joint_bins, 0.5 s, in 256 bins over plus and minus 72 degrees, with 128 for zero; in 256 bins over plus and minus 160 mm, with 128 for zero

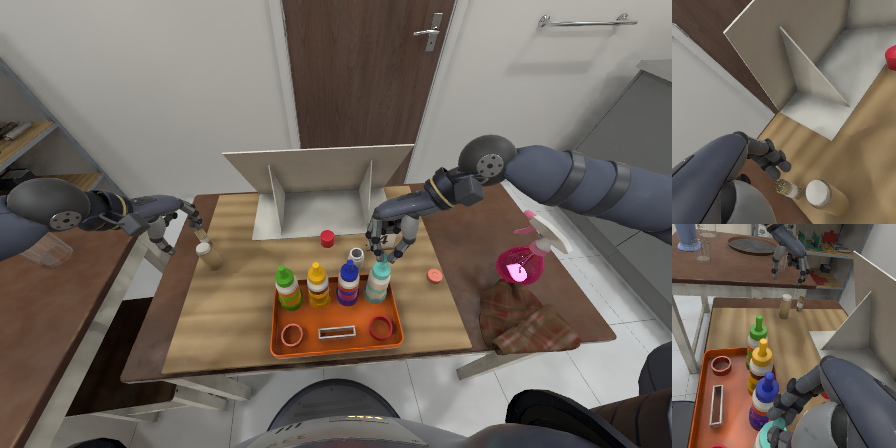R joints 84 64 -85 124 111 -57 4, 367 -123 191, -40 16 -90, 50 86 -7, 5, tips 15 35 124, 24 53 126, 6 57 126, -10 43 56, -22 42 52. L joints 75 80 -80 122 71 -53 24, 479 301 151, 0 0 -100, -92 39 0, 60, tips 15 -9 125, 24 -84 126, 6 -84 126, -10 -40 66, -21 -39 59. Torso joints 628. Base. Camera 126 -7 584, 63 -6 -77, -9 -100 0

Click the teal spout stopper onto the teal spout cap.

126 128 127 128 126 130 127 0 128 128 128 128 128 128 128 128 128 128 128 128 128 128 128 128 128 128 128 128 128 128 159 128 128 128 128 128 128 128 128 128 128 128 128 128 128 128 128 128 128 128
